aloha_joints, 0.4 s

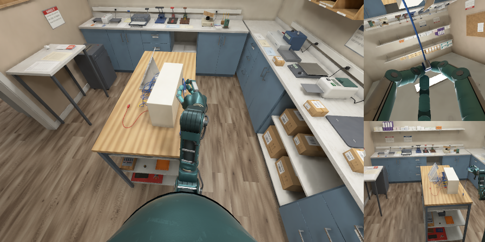R joints 6 24 134 -9 -94 -50, 618 -21 447, 97 26 0, -19 70 69, 12, tips 0 -6 151, 17 10 155, -14 8 153. Torso joints 831. Base. Head 0 50. Camera 110 0 822, 64 0 -77, 0 -100 0
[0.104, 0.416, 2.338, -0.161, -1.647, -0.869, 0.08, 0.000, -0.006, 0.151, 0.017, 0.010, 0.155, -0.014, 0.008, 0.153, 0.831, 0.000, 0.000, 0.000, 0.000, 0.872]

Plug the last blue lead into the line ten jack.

[0.104, 0.416, 2.335, -0.161, -1.645, -0.869, 0.00, 0.000, 0.003, 0.146, 0.003, 0.002, 0.148, -0.014, 0.008, 0.153, 0.831, 0.000, 0.000, 0.000, 0.001, 0.872]
